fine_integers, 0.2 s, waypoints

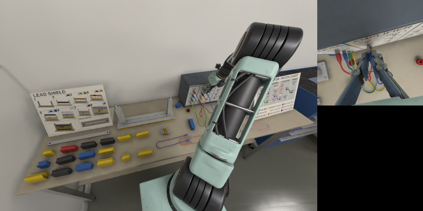R 539 -381 193, 37 -1 -93, -2 -100 0, 10. Base. Head -14 46. Camera -1 115 707, 67 -17 -72, -25 -97 0
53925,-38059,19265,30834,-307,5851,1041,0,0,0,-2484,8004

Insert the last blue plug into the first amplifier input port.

55768,-38114,19465,30691,-502,6143,0,-34,-72,-1,-2483,7853
